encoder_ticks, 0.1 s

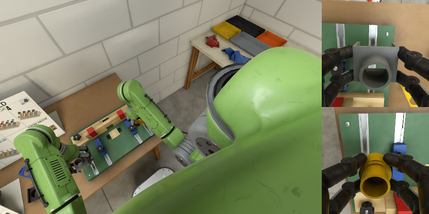R joints -9 -30 60 84 116 153 35, 401 -147 142, 0 0 -100, 0 100 0, 19, tips 19 -17 146, 18 18 146, -18 18 146, -18 -18 146. L joints -3 -42 86 60 120 149 33, 382 176 150, -14 0 -99, 0 100 0, 49, tips 19 33 146, 18 -32 146, -18 -33 146, -18 32 146. Torso joints 848. Base. Camera 85 -45 818, 40 -31 -87, -61 -79 0
1942,1705,2736,3006,3368,3784,2449,19,19,-17,146,18,18,146,-18,18,146,-18,-18,146,2011,1574,3031,2736,3410,3741,2420,49,19,33,146,18,-32,146,-18,-33,146,-18,32,146,848,0,0,2048

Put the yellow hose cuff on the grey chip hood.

1938,1704,2737,3006,3365,3785,2451,4,18,-8,143,20,4,141,-16,4,141,-16,-4,141,2014,1572,3031,2738,3412,3740,2417,34,19,2,135,18,14,125,-18,12,125,-19,-13,125,848,1,-9,2048
